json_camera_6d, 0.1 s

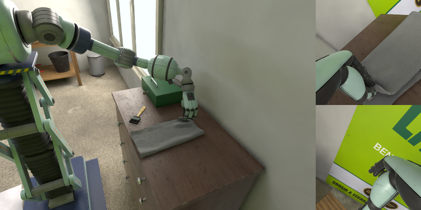R -378 -89 295, -2 82 57, 39 53 -75, 96, tips 15 -12 123, 21 106 124, 4 106 125, -13 107 122. L 141 67 906, -2 82 58, -20 -57 80, 0, tips 16 -30 124, 21 -46 124, 7 -44 124, -12 -47 122. Camera 609, 2 -82 -57
{"right": {"position": [-0.378, -0.089, 0.295], "rotation": [0.921, -0.207, 0.329, 0.389, 0.533, -0.752], "gripper": 0.096, "thumb": [0.015, -0.012, 0.123], "index": [0.021, 0.106, 0.124], "middle": [0.004, 0.106, 0.125], "ring": [-0.013, 0.107, 0.122]}, "left": {"position": [0.141, 0.067, 0.906], "rotation": [-0.980, 0.097, -0.174, -0.198, -0.569, 0.798], "gripper": 0.000, "thumb": [0.016, -0.030, 0.124], "index": [0.021, -0.046, 0.124], "middle": [0.007, -0.044, 0.124], "ring": [-0.012, -0.047, 0.122]}}

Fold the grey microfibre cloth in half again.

{"right": {"position": [-0.378, -0.089, 0.295], "rotation": [0.921, -0.208, 0.329, 0.389, 0.532, -0.752], "gripper": 0.096, "thumb": [0.015, -0.012, 0.123], "index": [0.021, 0.106, 0.124], "middle": [0.004, 0.106, 0.125], "ring": [-0.013, 0.107, 0.122]}, "left": {"position": [0.141, 0.068, 0.916], "rotation": [-0.982, 0.093, -0.166, -0.189, -0.569, 0.800], "gripper": 0.000, "thumb": [0.018, -0.060, 0.112], "index": [0.019, -0.030, 0.117], "middle": [0.005, -0.039, 0.120], "ring": [-0.012, -0.047, 0.122]}}
